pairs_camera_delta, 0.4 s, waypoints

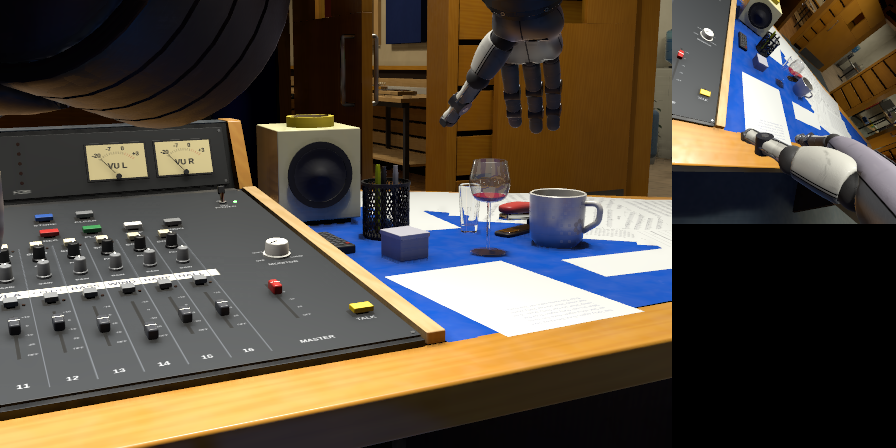R 144 -70 659, 1 98 20, 35 -19 92, 54, tips 67 47 86, 21 110 92, 3 116 97, -13 107 94. Camera 1092, -1 -98 -20

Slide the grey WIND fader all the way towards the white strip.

position x=+0 y=+0 z=+0 rotation rx=+0.0 ry=+0.0 rz=-0.1 grip=-33 thumb thumb_x=-17 thumb_y=+34 thumb_z=-20 index index_x=-2 index_y=-3 index_z=+1 middle middle_x=+0 middle_y=+2 middle_z=-3 ring ring_x=-2 ring_y=+9 ring_z=-7
